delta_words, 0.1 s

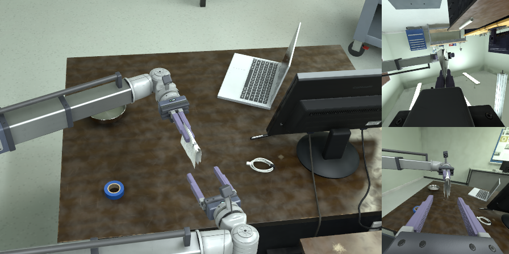R 80 974 818, -34 16 93, 94 0 35, 63. L 40 947 928, 37 5 -93, 93 -4 37, 2. Camera 1260, 3 70 71, 100 -5 0

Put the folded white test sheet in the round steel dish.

R right 2 up 1 near 7 tipaway 0 open 5 L left 12 down 17 away 38 tipaway 6 ccw 3 tipright 4 close 2
